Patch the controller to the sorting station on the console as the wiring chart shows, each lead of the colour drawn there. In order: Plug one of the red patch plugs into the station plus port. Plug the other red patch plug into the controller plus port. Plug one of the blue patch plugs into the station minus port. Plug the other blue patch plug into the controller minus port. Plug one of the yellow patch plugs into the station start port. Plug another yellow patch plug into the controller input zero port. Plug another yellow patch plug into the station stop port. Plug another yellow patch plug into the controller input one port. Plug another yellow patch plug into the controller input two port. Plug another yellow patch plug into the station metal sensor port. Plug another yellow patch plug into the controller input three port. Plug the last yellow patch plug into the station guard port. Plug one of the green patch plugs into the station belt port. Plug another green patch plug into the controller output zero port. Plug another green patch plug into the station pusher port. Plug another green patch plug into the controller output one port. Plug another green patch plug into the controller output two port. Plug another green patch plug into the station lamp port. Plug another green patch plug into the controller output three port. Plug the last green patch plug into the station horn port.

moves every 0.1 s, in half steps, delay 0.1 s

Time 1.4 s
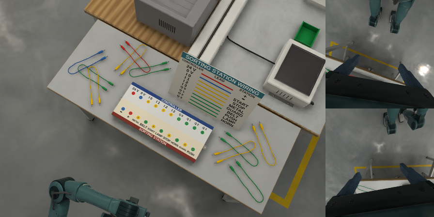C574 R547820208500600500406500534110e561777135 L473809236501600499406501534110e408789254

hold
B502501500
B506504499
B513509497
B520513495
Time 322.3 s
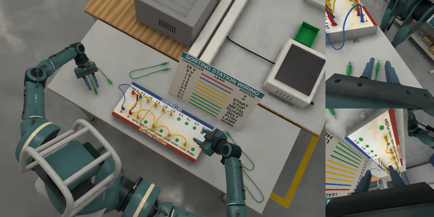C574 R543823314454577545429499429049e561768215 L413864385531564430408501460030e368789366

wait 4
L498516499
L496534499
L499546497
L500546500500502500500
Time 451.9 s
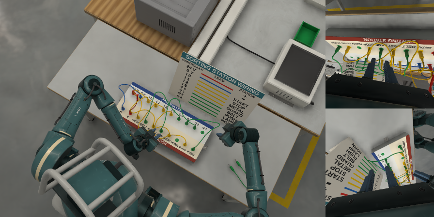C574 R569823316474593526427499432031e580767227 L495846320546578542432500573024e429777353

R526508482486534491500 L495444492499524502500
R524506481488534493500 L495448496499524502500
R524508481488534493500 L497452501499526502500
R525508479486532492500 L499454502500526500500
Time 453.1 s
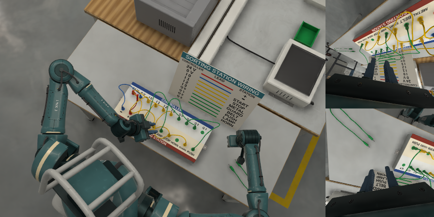C574 R584828304499600504400499502031e580765226 L494820320559579515474501597024e408750358

R514514475487534501500
R514512473489536502500
R514514475488536504500e501496503
R512516475488536504500
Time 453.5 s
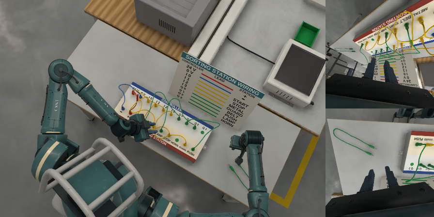C574 R587831298498600495404499529031e580766227 L493820320559579515474501597024e408750358

R511514476488534504500
R512514475489534507500
R513512477489534507500
R513512477489536507500
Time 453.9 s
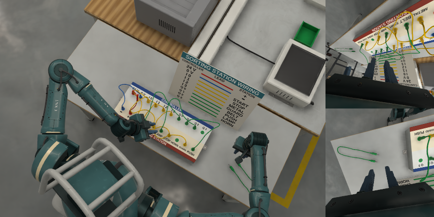C574 R590834293491599488415499553031e580766227 L493820320559579515474501597024e408750358

R511514476490536509500
R509514476490536509500
R511512476492534510500
R510514478492534510500
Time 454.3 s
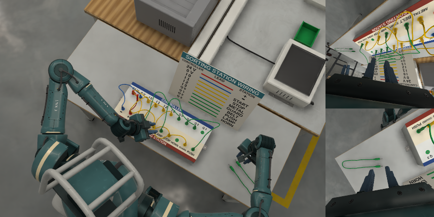C574 R593837288481597484433499574031e580768227 L494820320559579515474501597024e408750358

R510514478492536510500
R510514480494536511500
R508514479494534511500
R506514483496534511500
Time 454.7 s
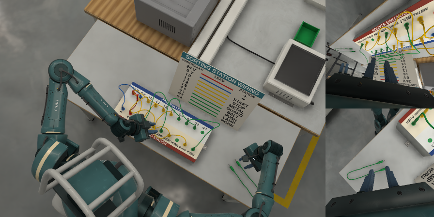C574 R595840283469594485455499589031e580770226 L493820320559579515474501597024e408750358

R502516488496534511500e500504496
R498518493496534511500e499504497
R495518496498534512500e500508496
R493520495499536513500
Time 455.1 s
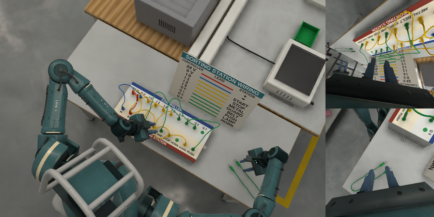C574 R596844281457590493483500599031e580772225 L493820320559579515474501597024e408750357

R491522495499534513500
R490520498499534513500
R491520501501534513500
R494520500501534513500
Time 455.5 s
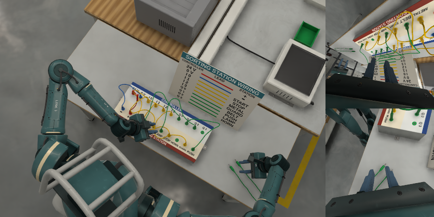C574 R594849280449586503506500600031e579774223 L494820320559579515474501597024e408750357

R494522498502534511500
R494522500504536512500
R494520500504536512500
R496518500505534510500
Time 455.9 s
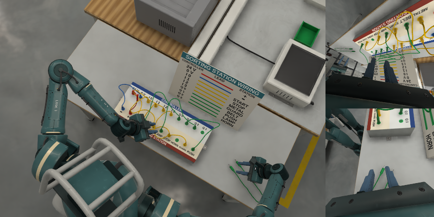C574 R592854280444580521535500593031e579777217 L493820320559579515474501597024e408750357

R496518500507534511500
R496520499507534511500
R498520499507534511500
R499520502509534510500
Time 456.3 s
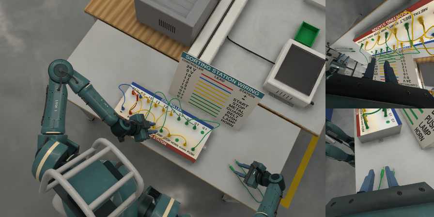C574 R592858279444575537555500583031e578778213 L493820320559579515474501597024e408750357

R497520501509534510500
R496520499509534510500
R501518498508532507500
R501516498507528505500
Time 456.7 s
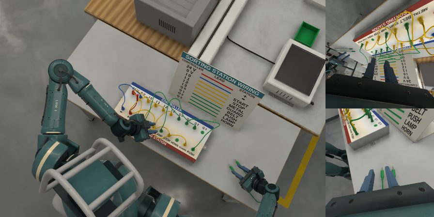C574 R591862279451568555575500566031e576779207 L493820320559579515474501597024e408750357

R500512500505520504500
R499508502505512504500
hold
hold
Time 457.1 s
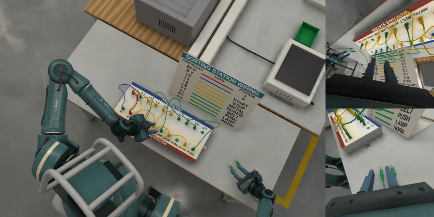C574 R591864279457564564583500556031e575780204 L494820320559579515474501597024e408750357

hold
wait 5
R499516502e495518502
R497534503500498500500e494534511
R494546504e494540517
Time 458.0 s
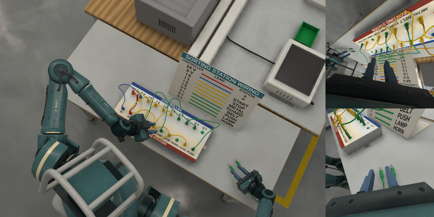C574 R591865280457564564583500556031e575781204 L493820320559579515474501597024e408750358

R495546507500498500500e494540517
R495536502e493532512
R498522499e493520506
hold
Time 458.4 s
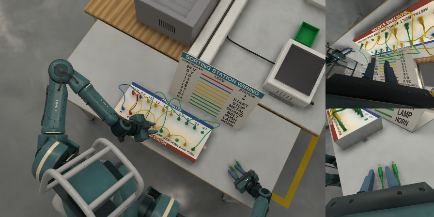C574 R590875280456564563582501557031e574790208 L494820320559579515474501597024e408750358

hold
R501506498
hold
R501506498498500499469
R501504498
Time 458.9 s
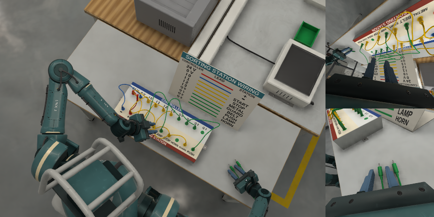C574 R590875280456563563582500557031e573791208 L493820320559579515474501597024e408750358

R500504500
hold
hold
hold
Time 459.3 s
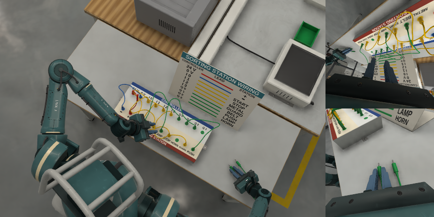C574 R590875280456564563582500557010e573790208 L493820320559579515474501597024e408750358

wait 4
R500494500498498499500
R502482501e500492489
R506460500497496497500e501482481
R508444497495492496500
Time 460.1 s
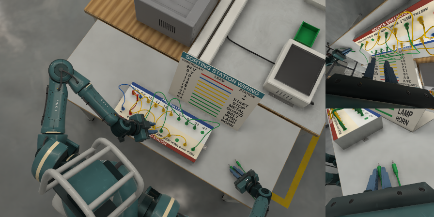C574 R591874280456565562581500558010e573790207 L494820320559579515474501597024e408750358

R508434497493486495500
R504432495492480493500
R505438493490474492500
R507444492490470492500
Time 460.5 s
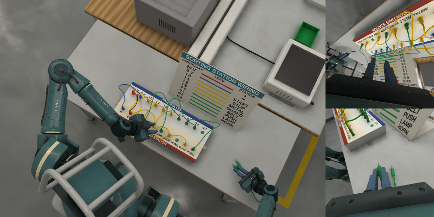C574 R592860279453570554575499566010e575782203 L494820320559579515474501597024e408750358

R509448493491466490500
R509448493492466488500
R507446492492466488500
R508446490492464488500
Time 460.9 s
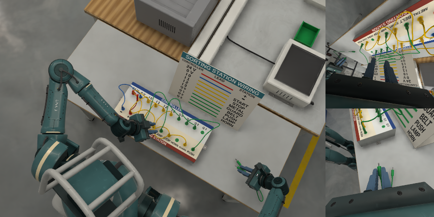C574 R594847278448578535555499584010e576778206 L494820320559579515474501597024e408750358

R508446490492464486500
R507446492492466486500
R507446492495466485500
R509446493497464486500
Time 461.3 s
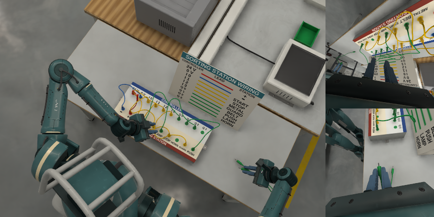C574 R596836276449584519534500594010e577776208 L494820320559579515474501597024e408750358

R509448493497464486500e507480515
R511448493497466486500
R511448493499466485500
R510448495499464485500
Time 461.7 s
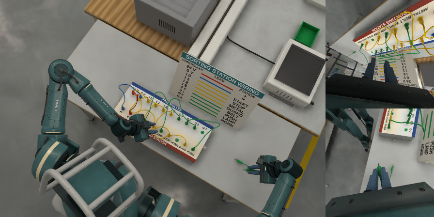C574 R598824275455589504508499600010e578772211 L494820320559579515474501597024e408750358

R512448496499466485500
R512448496501466485500
R508450497503466486500
R504454500503466486500
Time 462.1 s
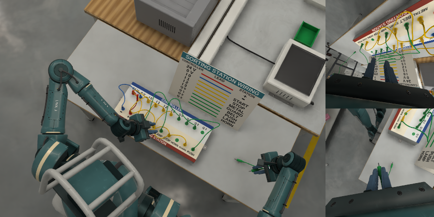C574 R600813274466594494482499598010e579769213 L494820320559579515474501597024e408750358

R500458500503466486500
R499458502504466489500
R499458502506466489500
R499460504507466488500
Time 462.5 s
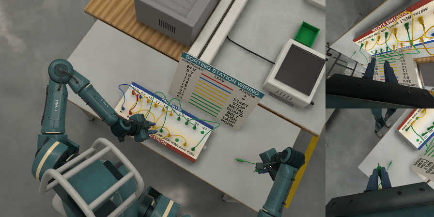C574 R601803274478597490457499590010e579767214 L493820320559579515474501597024e408750358

R497460503507466488500
R497458503508466490500e500482494
R496460505508466490500e498478493 Le503498499
R496462505510466491500e498482493
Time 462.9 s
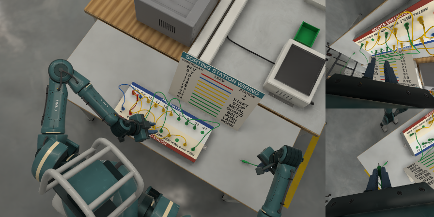C574 R600794275489599491435499576010e579764213 L493820320559579515474501597024e408750358

R496460505510466491500e498488493
R497460507512466492500e498488493
R497460507512466492500e498488495
R497460507511466493500
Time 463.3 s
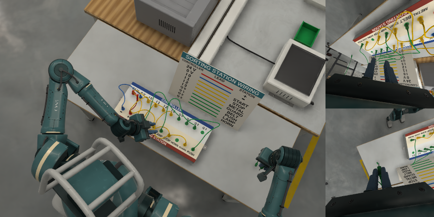C574 R599785276497600497418499557010e579761211 L494820320559579515474501597024e408749358

R495458507513466494500
R495458507513466494500
R495458507512468496500
R495458507512468496500
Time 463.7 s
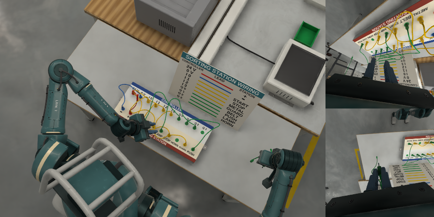C574 R598776277502600507406499533010e578759210 L494820320559579515474501597024e408750357

R493460508514466497500
R491460507513466499500
R490462509513466499500
R485466511513464501500e499486502
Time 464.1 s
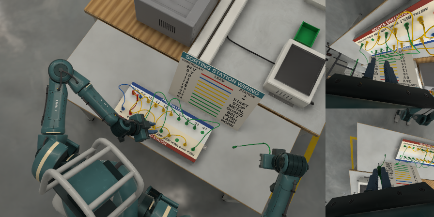C574 R596766279500598518400499505010e578757211 L493820320559579515474501597024e408750357

R478468513513464501500
R474470513513464501500
R471472515510464502500
R473472515509464504500
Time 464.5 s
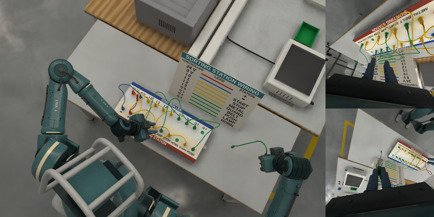C574 R592760281495597525402500481010e578756211 L493820320559579515474501597024e408750357

R473472515511464504500e500486511
R471472515511464504500e499482508
R471470515511464506500e499480513
R471470515511464506500e499480515
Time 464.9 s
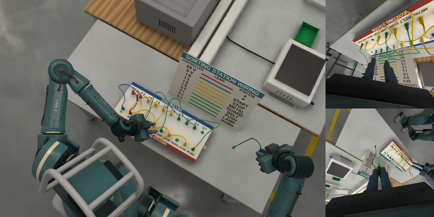C574 R586754284484594530411499455010e578753214 L494820320559579515474501597024e408750357

R469470514509464505500e499478515
R470470512508464507500e497476514
R470472512508464507500e495472513
R472474513508466507500e495472513
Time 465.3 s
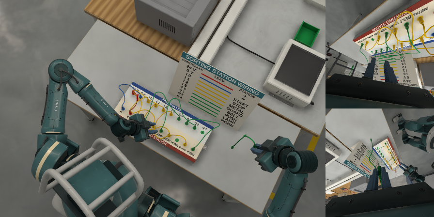C574 R579747287471591530427499432010e578748217 L494820320559579515474501597024e408750357

R474474512508468507500e493470512
R477478509506472507500e493472508
R483484504504480506500e495478507
R488490504503488503500e496486505
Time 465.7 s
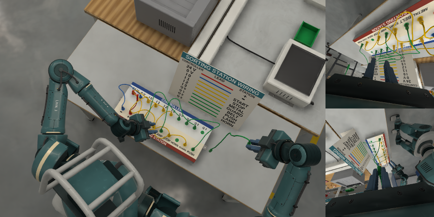C574 R573741289459587526447500415010e576741220 L494820320559579515474501597024e408749358

R495496502502494501500e499494504
hold
hold
hold
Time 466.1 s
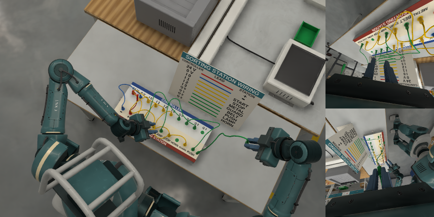C574 R572740290457587525450500413010e576740220 L494820320559579515474501597024e408749357

hold
hold
hold
hold
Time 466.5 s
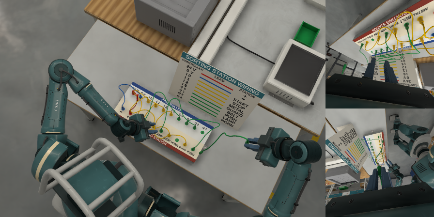C574 R572741290457587525450500413010e576740220 L493820320559579515474501597024e408750358

hold
hold
hold
hold
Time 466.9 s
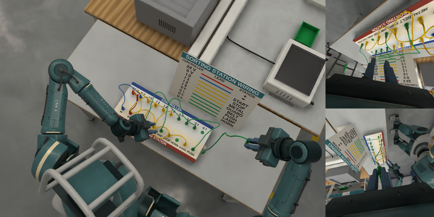C574 R572741290457587525450500413010e576740220 L493820320559579515474501597024e408750358

hold
hold
hold
hold
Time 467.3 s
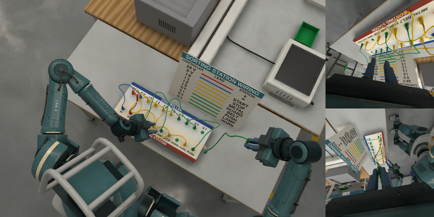C574 R572741290457587525450500413010e576740220 L493820320559579515474501597024e408750358

hold
hold
hold
hold
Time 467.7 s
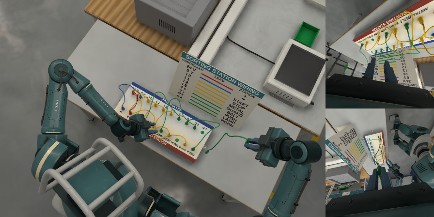C574 R572741290457587525450500413010e576740220 L493820320559579515474501597024e408750358

hold
hold
hold
L500500500500500500525
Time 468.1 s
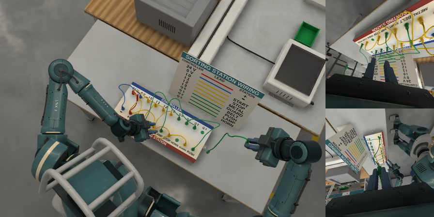C574 R572741290457587525450500413010e576740220 L493820320559579515474501597024e408750358

hold
hold
R498502499
hold
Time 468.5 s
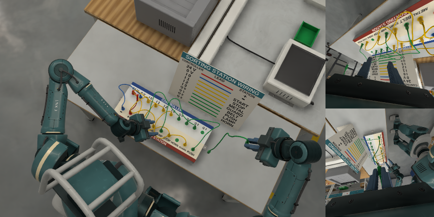C574 R572741290457587525450500413010e576740220 L494820320559579515474501597049e408750358

R499500502
R499498504
R498498506
R495500507
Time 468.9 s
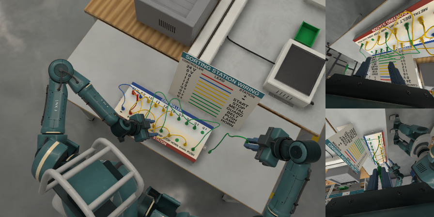C574 R572741290457587525450500413010e576740220 L494820320559579515474501597049e408750358

R494500511
R492500514
R488500519499500502500
R485500522
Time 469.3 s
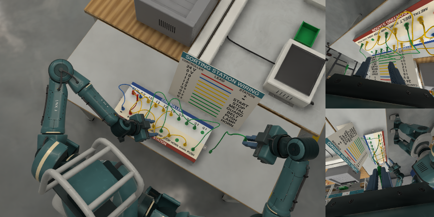C574 R570741292457587525450500413010e576740222 L494820320559579515474501597049e408750358

R483500528
R479500533
R475500538
R474500541
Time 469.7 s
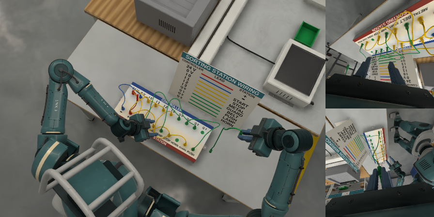C574 R567741298456587524450499413010e575739226 L494820320559579515474501597049e408750358

R472500545502500501500e494486528
R470498546
R467496547
R467498547
